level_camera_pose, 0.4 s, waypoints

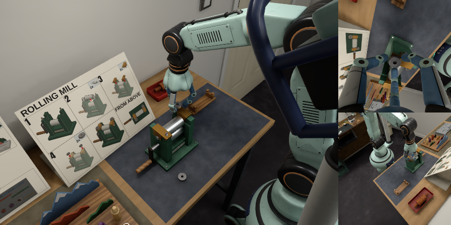R 28 639 645, 0 100 0, 62 0 -78, 35, tips 0 -26 147, 22 13 147, -23 13 146. Base. Camera 820, 0 73 69, 100 0 0
R507660411500600500562500422035t500500500i500500500m500500500 B500500500

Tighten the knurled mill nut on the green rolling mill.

R507660411500600500562500421026t500505500i496497500m504498500
